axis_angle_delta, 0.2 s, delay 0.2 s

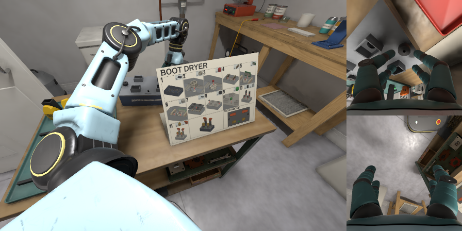R 381 -260 184, 0 0 -100, 0 100 0, 112, tips 19 -66 131, 19 66 131, -19 66 131, -19 -66 131. L 526 441 114, -26 -5 -97, 16 -99 0, 36, tips 19 26 131, 19 -26 131, -19 -26 131, -19 26 131. Base. Head 42 48. Camera 112 53 472, 49 45 -75, 67 -74 0

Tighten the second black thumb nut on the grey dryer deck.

right position: 0.0 0.0 0.0
left position: 0.2 -0.5 0.0; rotation: 0.00 0.01 1.00 21.6; gripper: 3.5; thumb: 0.0 0.0 0.0; index: 0.0 0.0 0.0; middle: 0.0 0.1 0.0; ring: 0.0 -0.1 0.0
base: 0.0 0.0 0.0
